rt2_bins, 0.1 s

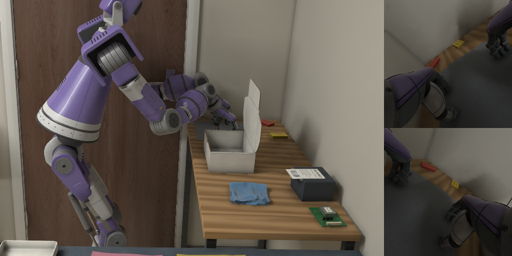R 559 14 15, 0 0 -100, 98 -18 0, 44, tips 15 17 124, 21 76 126, 4 76 125, -12 77 122. L 592 185 15, 0 0 -100, -99 17 0, 44, tips 15 -17 124, 21 -76 125, 4 -76 125, -13 -77 122. Base. Camera -145 -1875 748, 26 91 -33, 96 -26 6

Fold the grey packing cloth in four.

0 128 128 128 128 128 128 143 128 130 128 128 125 128 128 126 128 128 126 128 128 128 128 128 128 128 143 128 126 128 128 131 128 128 131 128 128 130 128 128 128 128
